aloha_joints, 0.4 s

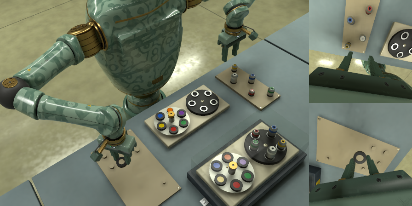R joints 117 70 -117 117 -117 93 -105, 424 -343 938, 1 0 -100, -84 -55 0, 34. L joints 118 70 -106 144 128 -104 105, 316 261 985, -1 0 -100, 0 -100 0, 47. Torso joints 297. Camera 936 -494 1764, -58 34 -74, 58 81 -8
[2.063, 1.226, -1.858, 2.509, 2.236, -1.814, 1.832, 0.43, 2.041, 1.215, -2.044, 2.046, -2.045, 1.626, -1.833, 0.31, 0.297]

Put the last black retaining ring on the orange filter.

[2.069, 1.227, -1.856, 2.511, 2.243, -1.817, 1.834, 0.43, 2.028, 1.086, -1.998, 2.217, -2.041, 1.616, -1.657, 0.25, 0.296]
